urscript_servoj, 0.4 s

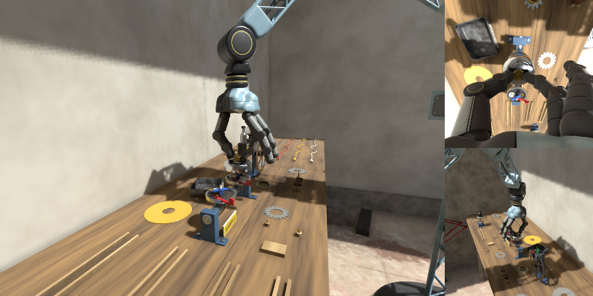R joints 39 45 28 99 -29 44 -139, 710 -224 162, -1 0 -100, -79 61 1, 19, tips 0 -23 175, 30 96 176, 0 19 177, -30 96 175. Torso joints 581. Camera 897 352 303, -23 -95 -21, -97 24 -3
servoj([0.6822, 0.7841, 0.4892, 1.7280, -0.5051, 0.7662, -2.4203])
rq_move(224)
set_thumb([0.000, -0.023, 0.175])
set_index([0.030, 0.096, 0.176])
set_middle([0.000, 0.019, 0.177])
set_ring([-0.030, 0.096, 0.175])
set_torso([0.581])

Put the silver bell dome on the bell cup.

servoj([0.6812, 0.7903, 0.4864, 1.7298, -0.5075, 0.7573, -2.4180])
rq_move(249)
set_thumb([0.000, -0.002, 0.166])
set_middle([0.000, -0.011, 0.162])
